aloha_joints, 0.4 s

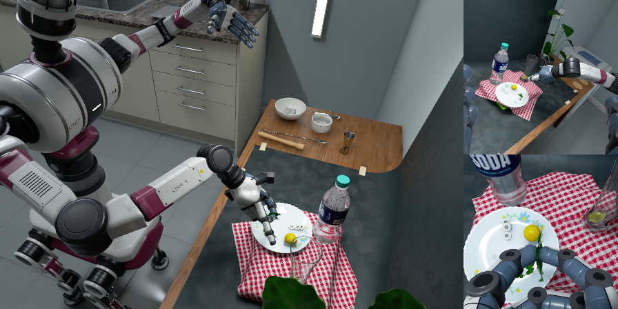R joints 87 20 102 83 -137 -72 145, 751 -42 179, 66 9 -74, 17 -98 3, 0, tips 0 -11 146, 23 104 128, 0 5 144, -23 -22 97. L joints 159 102 64 114 -42 -56 73, 483 357 484, 60 -78 -19, -71 -63 31, 126, tips 0 76 145, 23 -74 147, 0 -74 147, -23 -74 147. Torso joints 170. Camera 842 -612 900, -26 70 -67, 94 35 1
[2.783, 1.773, 1.119, 1.988, -0.733, -0.985, 1.271, 1.00, 0.000, 0.076, 0.145, 0.023, -0.074, 0.147, 0.000, -0.074, 0.147, -0.023, -0.074, 0.147, 1.523, 0.340, 1.785, 1.451, -2.398, -1.252, 2.530, 0.00, 0.000, -0.011, 0.146, 0.023, 0.104, 0.128, 0.000, 0.005, 0.144, -0.023, -0.022, 0.097, 0.170]

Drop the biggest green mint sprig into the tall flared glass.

[2.784, 1.773, 1.121, 1.989, -0.733, -0.986, 1.274, 1.00, 0.000, 0.076, 0.145, 0.023, -0.074, 0.147, 0.000, -0.074, 0.147, -0.023, -0.074, 0.147, 1.594, 0.456, 1.850, 1.469, -2.319, -1.242, 2.428, 0.00, 0.000, -0.004, 0.144, 0.023, 0.106, 0.126, 0.000, -0.002, 0.141, -0.023, -0.021, 0.097, 0.169]
